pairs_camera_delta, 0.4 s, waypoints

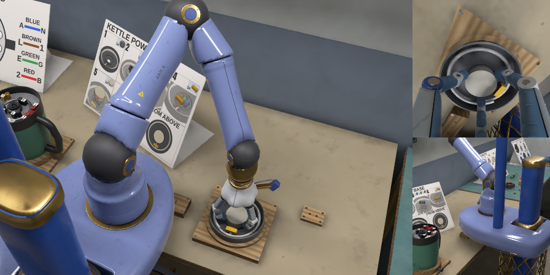R 82 205 1256, -1 67 74, -37 69 -62, 53, tips 0 -35 146, 30 17 146, -30 17 146. Base. Camera 1117, 1 -67 -74

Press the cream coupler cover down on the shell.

position x=+0 y=-1 z=-2 grip=-15 thumb thumb_x=+0 thumb_y=+10 thumb_z=-3 index index_x=-12 index_y=-7 index_z=-4 middle middle_x=+12 middle_y=-7 middle_z=-4 | base forward=+0 left=+0 turn_left=+0.0
